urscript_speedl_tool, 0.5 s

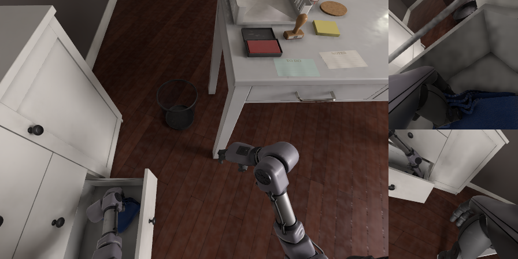R 143 658 195, 0 100 0, -87 0 50, 60, tips 15 9 125, 24 84 125, 5 84 125, -11 40 66, -27 37 60. L -391 1012 103, 2 98 -21, 10 -21 -97, 6, tips 13 -31 126, 21 -51 126, 5 -53 125, -12 -43 56, -28 -40 51. Base. Head -20 62. Camera 1145, 0 88 47, 100 0 0

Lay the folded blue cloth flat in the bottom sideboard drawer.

speedl(in_tool([0.000, 0.000, 0.000, 0.00, 0.00, 0.00]), a=5) # right
rq_move(95) # right
set_thumb([0.000, 0.000, 0.000]) # right
set_index([0.000, 0.000, 0.000]) # right
set_middle([0.000, 0.000, 0.000]) # right
set_ring([0.000, 0.000, 0.000]) # right
set_little([0.000, 0.000, 0.000]) # right
speedl(in_tool([-0.002, -0.005, -0.003, 0.02, 0.00, 0.00]), a=5) # left
rq_move(163) # left
set_thumb([-0.001, 0.061, 0.009]) # left
set_index([0.006, -0.061, 0.007]) # left
set_middle([0.000, -0.052, 0.005]) # left
set_ring([0.000, 0.001, 0.015]) # left
set_little([0.001, 0.005, 0.014]) # left
set_base([0.000, 0.000, 0.000])
set_head([0.00, 0.00])
